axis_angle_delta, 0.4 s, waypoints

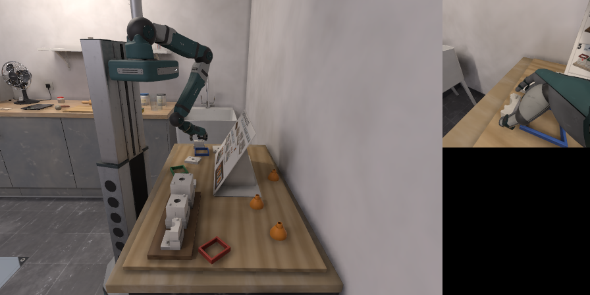R 197 296 74, -21 57 -79, 94 34 0, 46, tips 16 5 125, 15 89 126, 6 44 73. Base. Camera 626 -952 528, -21 91 -36, 97 24 2

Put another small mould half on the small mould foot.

position: 0.0 -0.1 -1.4; rotation: -0.56 -0.52 -0.65 0.2; gripper: 4.8; thumb: 0.0 0.0 -0.1; index: 0.0 0.2 0.0; middle: 0.0 0.0 0.1
base: 0.0 0.0 0.0
